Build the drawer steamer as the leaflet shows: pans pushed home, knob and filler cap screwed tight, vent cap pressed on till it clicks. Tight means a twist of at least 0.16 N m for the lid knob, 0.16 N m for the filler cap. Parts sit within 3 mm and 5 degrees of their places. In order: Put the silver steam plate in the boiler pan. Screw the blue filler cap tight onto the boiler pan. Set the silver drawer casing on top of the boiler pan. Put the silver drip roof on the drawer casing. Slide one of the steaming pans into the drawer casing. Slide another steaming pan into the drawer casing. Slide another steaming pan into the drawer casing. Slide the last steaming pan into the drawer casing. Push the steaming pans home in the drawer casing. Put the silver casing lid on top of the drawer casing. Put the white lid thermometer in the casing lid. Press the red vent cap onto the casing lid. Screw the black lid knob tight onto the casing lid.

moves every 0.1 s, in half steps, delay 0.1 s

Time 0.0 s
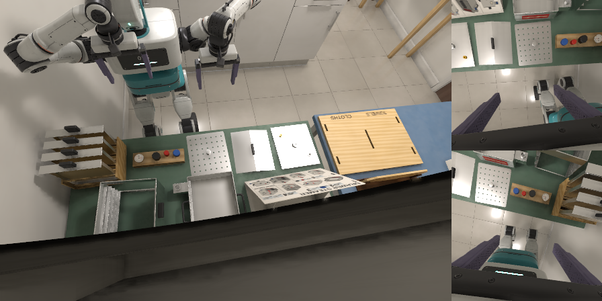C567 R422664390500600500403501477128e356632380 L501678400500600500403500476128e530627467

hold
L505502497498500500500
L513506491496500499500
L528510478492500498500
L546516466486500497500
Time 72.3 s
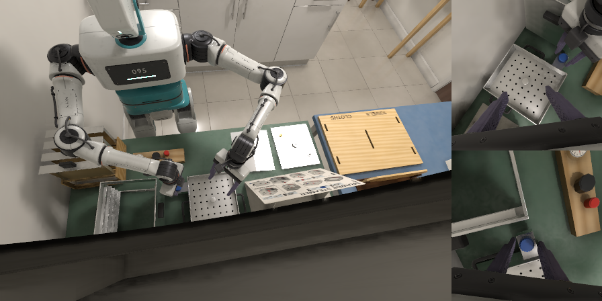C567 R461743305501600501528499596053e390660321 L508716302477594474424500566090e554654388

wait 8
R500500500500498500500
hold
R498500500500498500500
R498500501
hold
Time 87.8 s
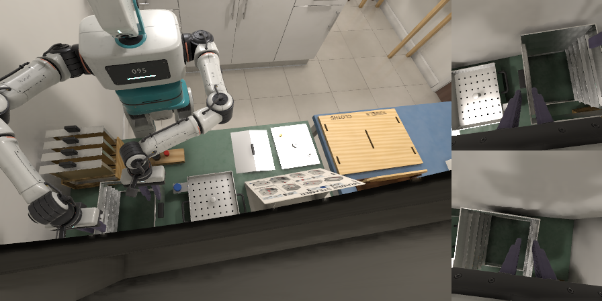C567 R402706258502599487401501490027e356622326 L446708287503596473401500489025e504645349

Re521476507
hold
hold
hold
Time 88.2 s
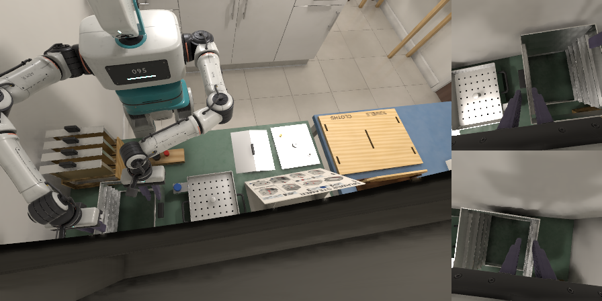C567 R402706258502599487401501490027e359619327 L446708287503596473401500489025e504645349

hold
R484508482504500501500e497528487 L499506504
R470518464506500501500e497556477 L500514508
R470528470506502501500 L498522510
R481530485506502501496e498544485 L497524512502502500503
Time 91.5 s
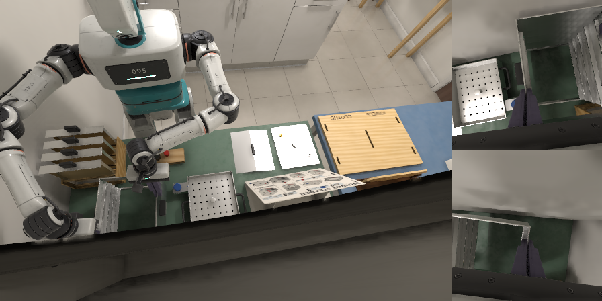C567 R400707254501600492400500490003e357633322 L449707292503597474401500490003e510644351

R521452514 L521450515
R524456518 L522452518
R522464518 L521460515
R518472513 L518470511
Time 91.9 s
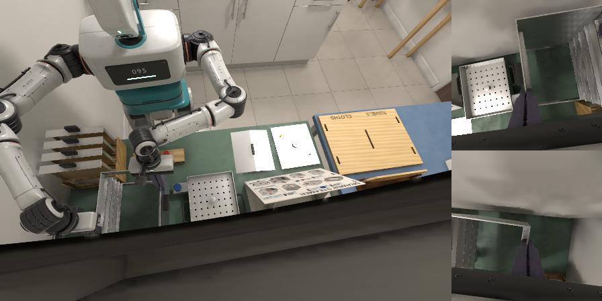C567 R405698257501600492400501490003e358628323 L454698295503597474401500490003e515640353

R515480508 L511480505
R509488506 L507486504
R505492503
hold
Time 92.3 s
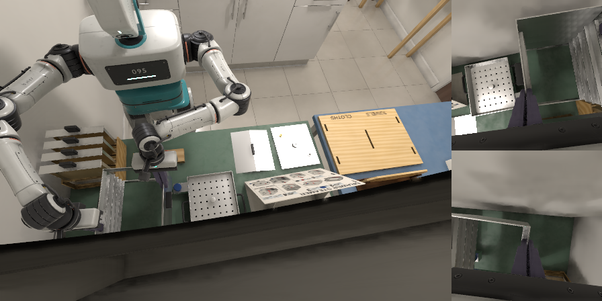C567 R407695259501600492400501490003e359627323 L457695296503597474400500490003e517639354

hold
L498496500
B500500501
B500500510
B500500527
R506498502 L502496501 B500500544
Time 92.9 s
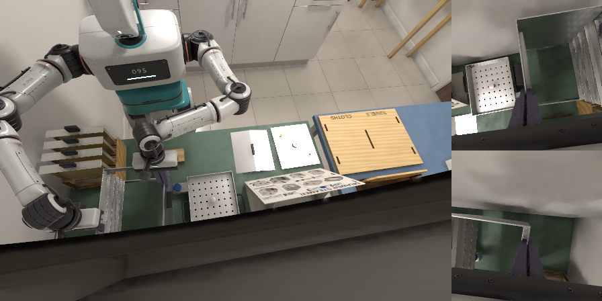C567 R413695258502600492401501486003e363627321 L461695298504597475401501486003e519639358

B500500556
L502496501 B500500559
B500500555
B500500545
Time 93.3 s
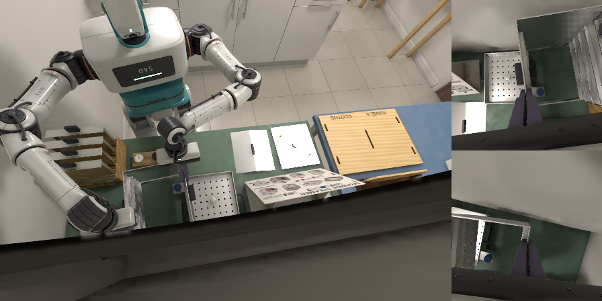C567 R439695258503600493404501471003e382627312 L480695305508597475404500471003e529639376

B500500529
B500500511
R496498500 L493496496
hold
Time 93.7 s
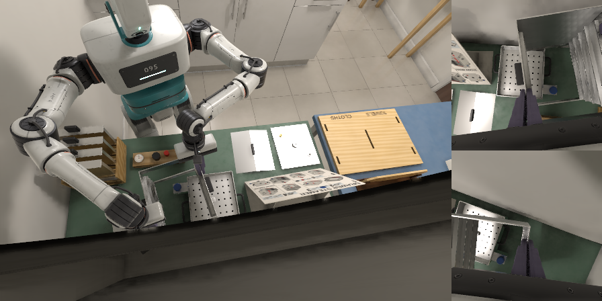C567 R451695260503600493407500464003e388627310 L489695309510597476407500464003e532639381

hold
hold
R505496503 L502496501
R505496503 L503496499
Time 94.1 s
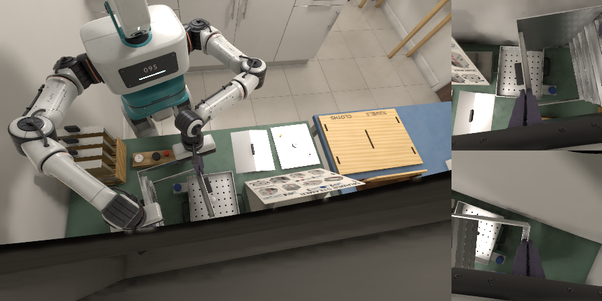C567 R450695260503600493406501465003e388627310 L489695309510597476407500464003e532639381

R509496505 L509496500
R515496506498502499500 L514496499497502501500
R518498508498504499500 L522498498497504501500
R520498509500504500500 L524500497499504502500
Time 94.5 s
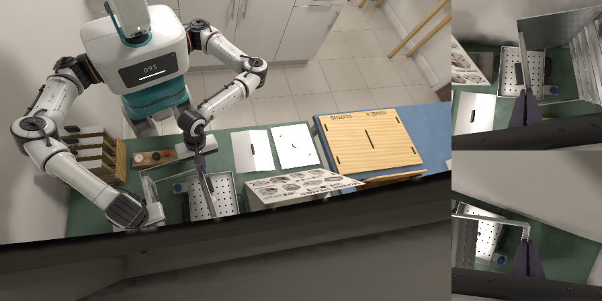C567 R453695260503600492406501466003e390627310 L492695309509596475406500466003e534639383

R525498509500504500500 L528498499499504502500
R528496511500504500500 L532496500500504500500
R532496513498506499500 L538496498498504499500
R533498514498506499500 L542496498498506499500
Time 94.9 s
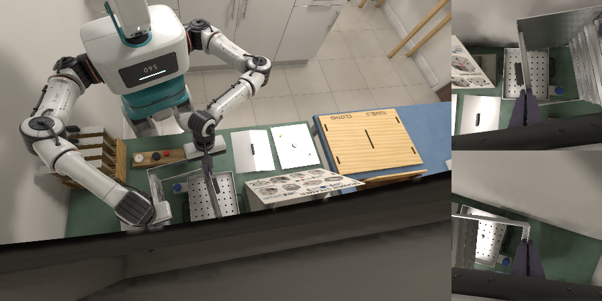C567 R458695262503600492404500470003e395627311 L499695309508597475405500470003e538640386

R535498515500506500500 L542496498500506500500
R535496515500506500500 L542496498499504502500
R538496514498506499500 L542496498497504501500
R540498515498506499500 L544494499498504499500
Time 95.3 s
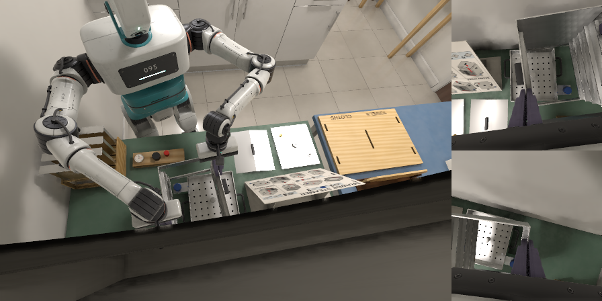C567 R466695264502600492403500476003e402629313 L509695309506596474403500475003e542642390

R538498514500506500500 L541494500500504500500
R533500514500506500500 L539498499500504500500
R530502512498506499500 L537502500497504501500e514500517
R528504511498504499500 L533506502497504501500
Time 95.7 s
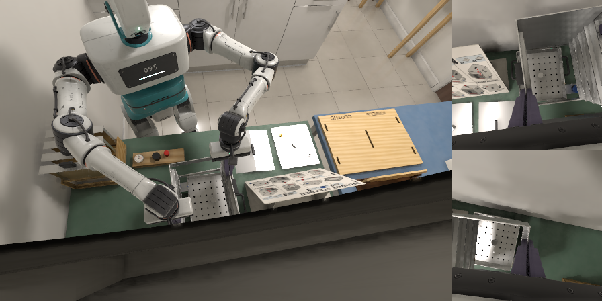C567 R472695266502600492402500480003e410630315 L518696309505597475402500479003e545643394

R526508510500504500500 L529508502500504500500
R525510509500504500500 L525508500
R519508506 L521506500500502500500
R515506506498502499500 L516504500
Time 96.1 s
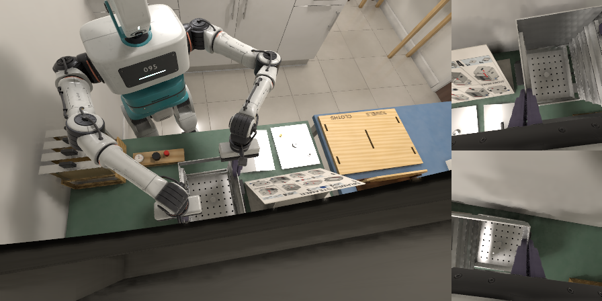C567 R478698268502600492402500483003e416633317 L524698309505597475402500482003e547644396

R510502506498502499500 L512502500497502501500
R507500504 L507500499
R503496502
R502496501
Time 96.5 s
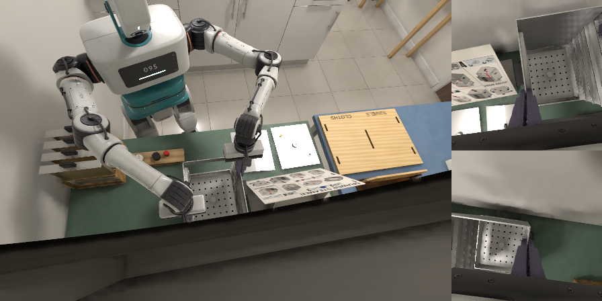C567 R480699269502600492401500484003e417634318 L527699309504596474401500484003e548645397

hold
L497496501500500500500
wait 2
R498498503
R496498503500502500500 L497498498
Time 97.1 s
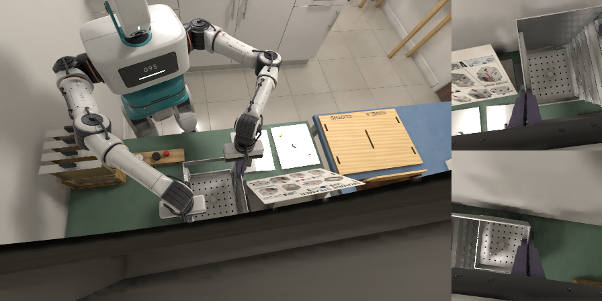C567 R480699269502600492401501484003e417634318 L527699309504596474401500484003e547645397

R496498503 L497500498
R499500502
R499500502 L497500501
R499502502 L497502501
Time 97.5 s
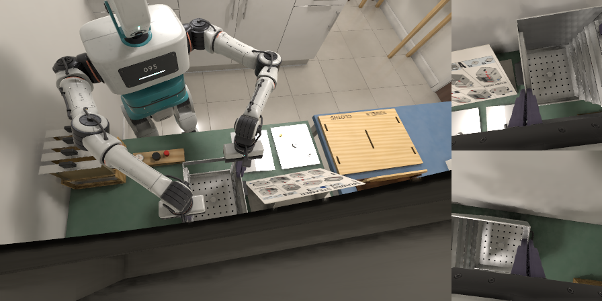C567 R479700269502600492401501485003e416634317 L527700309504597474401500484003e547645397

R499502502 L497502501
R501502503 L497500501
R502502501 L498500499
R500504500 L497500501
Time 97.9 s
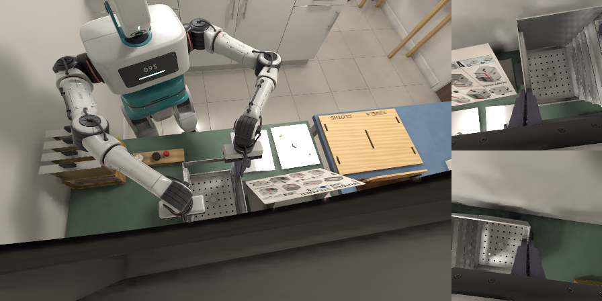C567 R479701269502600492401501484003e416634317 L526701309504597474401500484003e547646397

R499504502 L497502501
R499504502 L497502501
R499496502500500500500 L499496502500500500500
hold
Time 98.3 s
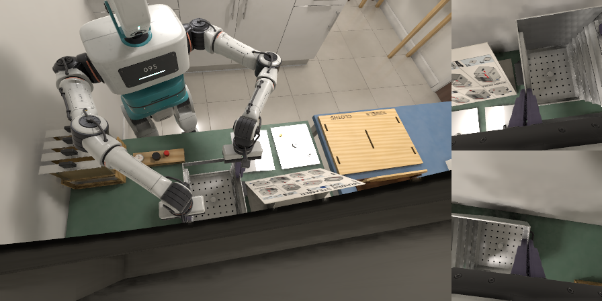C567 R479701268502600492401501484003e416635317 L526702309505596474401500484003e547646397

hold
hold
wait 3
R499496502499502502500 L497496501499500502500
R497496501 L497494501
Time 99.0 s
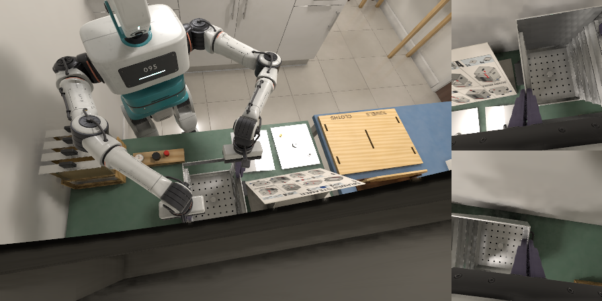C567 R479701269502600492401501484003e416635317 L526702309504596474401500484003e548646397

L497494498
R497500501 L498496499
L498498499
R497500501 L498500499
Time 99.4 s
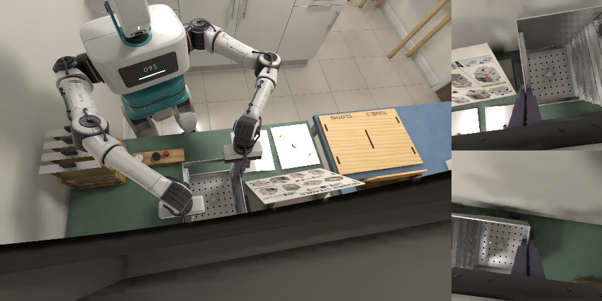C567 R479701269502600492401501485003e416635317 L526702309504596474401500484003e547646397

R497502501 L498500499
L498502499
R497504501 L498502499
R497502501 L498502499
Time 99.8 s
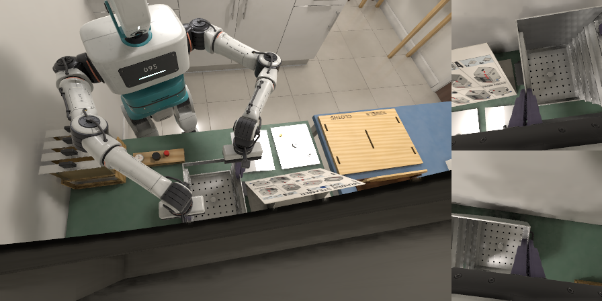C567 R479702268502600492401501485003e415635317 L526702309504596474401500484003e547647397

R497502501 L498502499
R499502502
R500504500 L498502499
R500506500 L497504498
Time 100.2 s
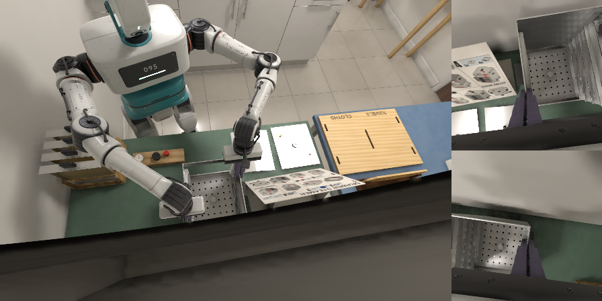C567 R479703268502600492401501485003e416635317 L526703309504596474401500484003e547647397

R500498500500500500500 L498496499500500500500
R498498499
hold
hold
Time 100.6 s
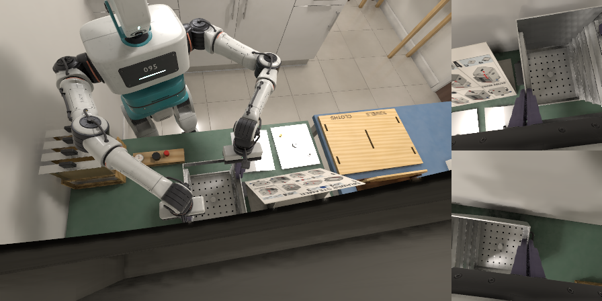C567 R479703268502600492401501485003e415635317 L526703309504597474401500484003e547647397

hold
hold
L498500499
R499502502499500502518 L498504499499500502518
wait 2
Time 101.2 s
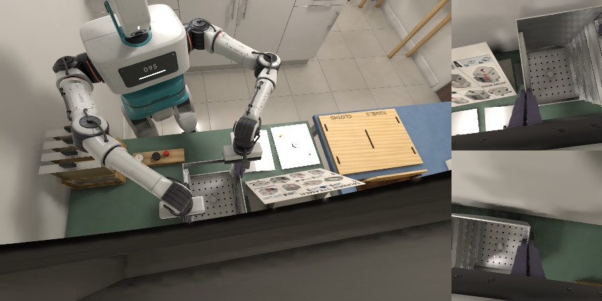C567 R479703269502600491401500485003e416635317 L526703309504596474401500484004e548647397

hold
L499502502
hold
L501500503
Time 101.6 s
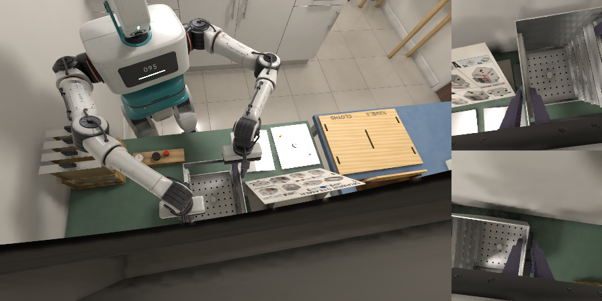C567 R479703269501600491401500485021e416635317 L526703309504596474401500484021e547647397

R500496500 L500488500
R500490500 L500472500
R499480502 L501452503
R499472502 L504440509500500500504
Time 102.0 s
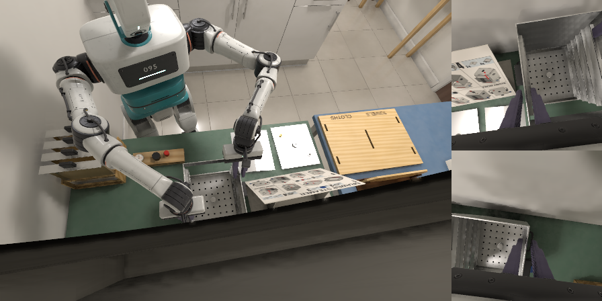C567 R479700269501600491401500485021e416634317 L526695309504596474401500484021e547645397

R499464502 L513448526
R501456503500500500505 L525466546
R497456510500496500500 L535480565
R490460517498492499508 L540490577e535496572
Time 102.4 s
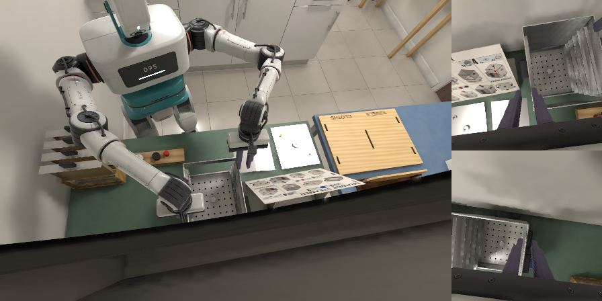C567 R478692270501600491401500483022e416630318 L531689318504596473401500484025e552642405

R481466526498488499500 L537506578
R475474537498484499507 L535522572503500499504
R472478542498482499500 L534544562504502500500
R471480544498482499506 L533558555504502500503
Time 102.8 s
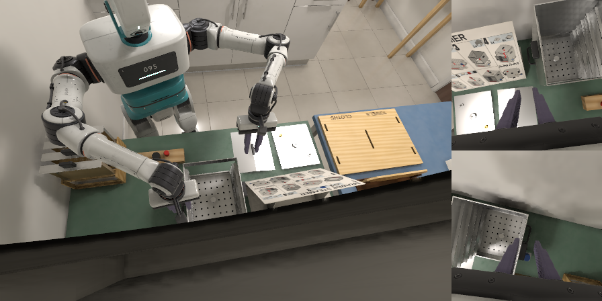C567 R473685277504599489404500472036e402622315 L539693334504596474401500485029e558645421

R472482542498482499500 L530566553504502500500
R471482541498480499506 L528568552504502500500
R470482543498480499500e449474501 L528570552503502502500
R470482545498480499507 L528572552503500502504
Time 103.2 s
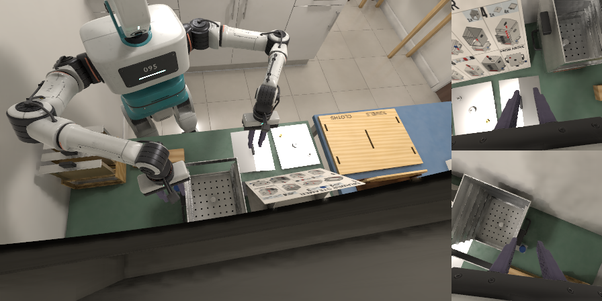C567 R467681287507599487409501458048e390616315 L546709346503597477401500487032e561651434

R471482544500480500500 L527574549504500500500
R472482542500480500505 L526574544
R471484539498482499500 L521576537
R473484536498484499503 L515578531e498512529
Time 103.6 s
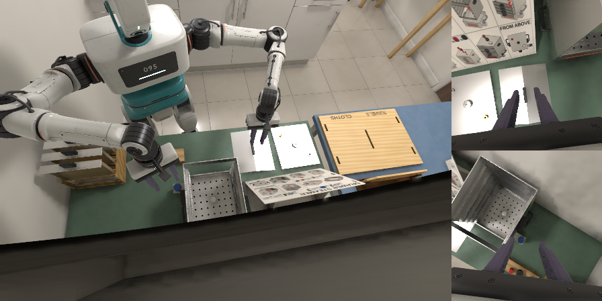C567 R460677297510599486418500443063e380613315 L552728357503598479401500487036e561656444

R479486530500488500500 L513576530
R484488525500490500500 L511570525500502500505
R489494517500492500500 L508554518
R492498510 L504532509
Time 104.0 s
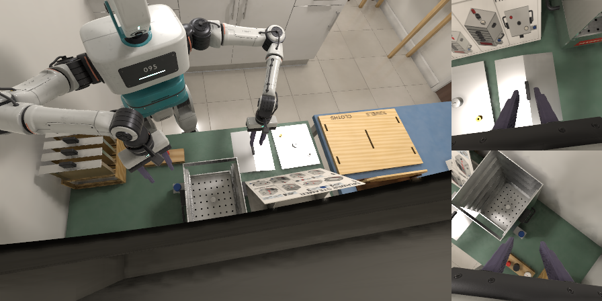C567 R457675302511598486422500438063e374612316 L554741361502598479401500488036e560659448

L502514505
R499500502502500501504 L501504503500498500497
L500500500
hold
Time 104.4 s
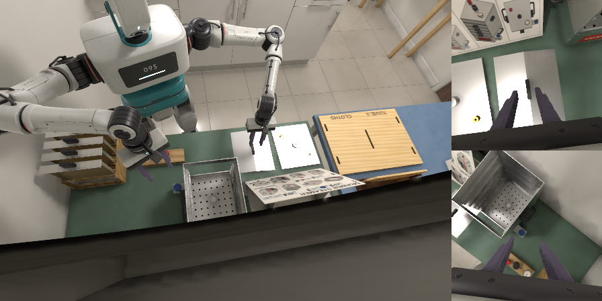C567 R456675302511599487422501438063e374612316 L554742362503598479401500487039e560660449

L500500500500500500507
R500500500500500500497
L500500500
hold
hold
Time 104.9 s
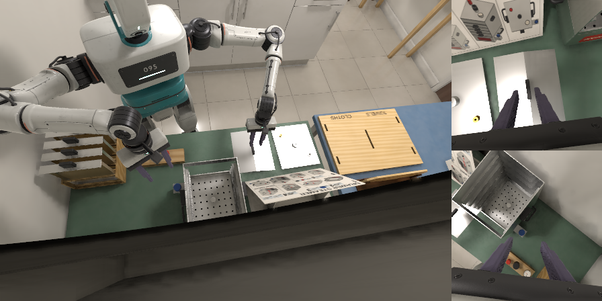C567 R456675302511599487422501438067e374612316 L554742362503598479401500487038e560660449

L498504499502502501500
L497510496504502500496
L497520496509500500500
L499528497511500501491
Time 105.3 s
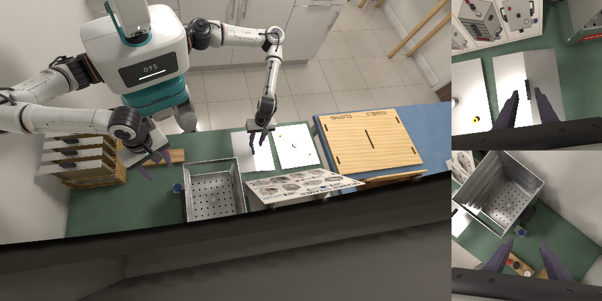C567 R456675302511599487422501438064e374612316 L554744362502598481401500488038e560661446

L498532499511500501500
L497534501509500500494
L497534501508502502500
L496530500506502501500
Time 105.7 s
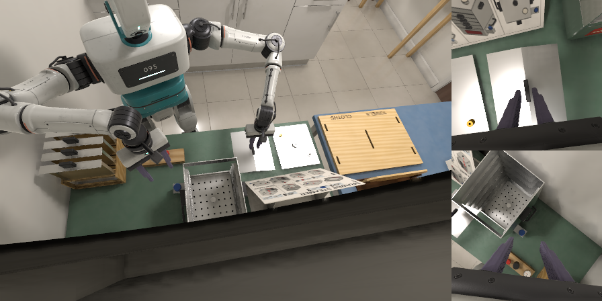C567 R456675302511599487422501438064e374612316 L553751361501599489401500488026e560663440

L497524501
L499514502
L499506502
L500502500
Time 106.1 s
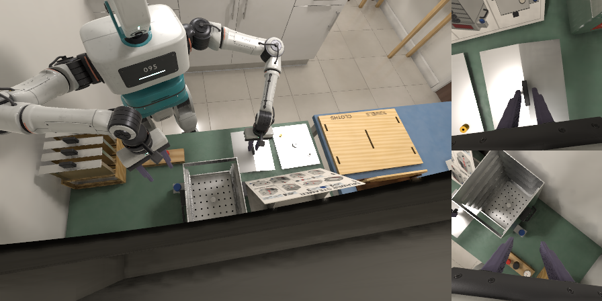C567 R456675302511599487422501438064e374612316 L553756362501600491401500488026e560665438

hold
hold
L502502501500500500489
L502502501500500500474
hold
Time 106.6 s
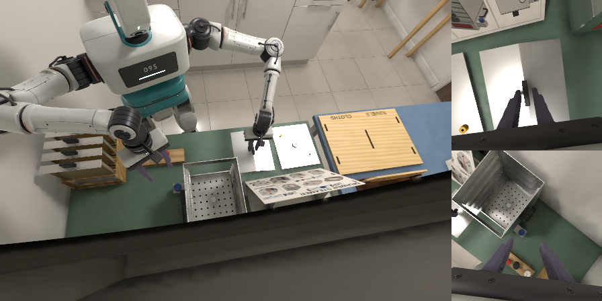C567 R456675302511599487422501438064e374612316 L553756362501600491401500488026e560665438

hold
hold
hold
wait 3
L500492500
